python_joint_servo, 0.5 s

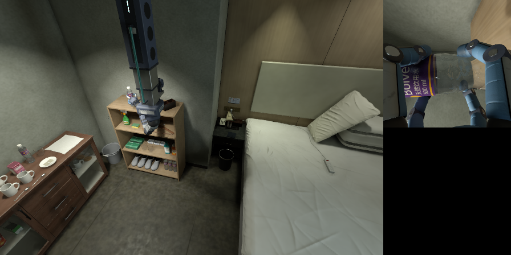R joints -46 36 115 -3 -61 -133, 434 466 638, 68 74 -1, -52 47 -71, 65, tips 0 -42 145, 36 -5 145, -3 39 145, -42 5 145. Torso joints 408. Base. Camera -1133 -612 1529, 78 19 -60, 23 -97 0
arm.servo_j([-0.806, 0.627, 2.012, -0.049, -1.073, -2.313])
arm.gripper.move(0.065)
arm.move_thumb(0.000, -0.042, 0.145)
arm.move_index(0.036, -0.005, 0.145)
arm.move_middle(-0.003, 0.039, 0.145)
arm.move_ring(-0.042, 0.005, 0.145)
torso.move(0.408)
base.move(0.000, 0.000, 0.000)

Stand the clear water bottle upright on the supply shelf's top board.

arm.servo_j([-0.665, 0.639, 1.936, -0.014, -1.009, -2.345])
arm.gripper.move(0.050)
arm.move_thumb(-0.001, -0.020, 0.138)
arm.move_index(0.006, 0.020, 0.129)
arm.move_middle(0.020, 0.007, 0.130)
arm.move_ring(-0.011, -0.020, 0.131)
